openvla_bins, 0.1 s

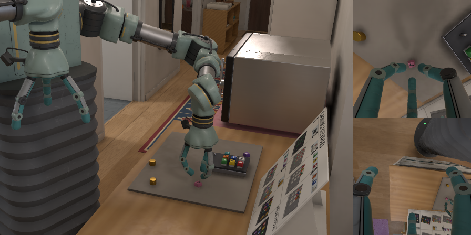R -276 -10 963, -4 92 38, 65 -27 71, 142, tips 0 -82 147, 71 41 147, -71 41 147. L 66 156 1279, -4 92 39, 50 -32 80, 28, tips 0 22 146, 19 -11 146, -19 -11 146. Base. Camera 690, 4 -92 -38

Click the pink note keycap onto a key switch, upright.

128 128 128 128 128 128 255 128 128 128 128 128 128 128 128 128 128 129 128 127 129 129 50 128 128 128 128 128 128 128 128 128 128 128 128
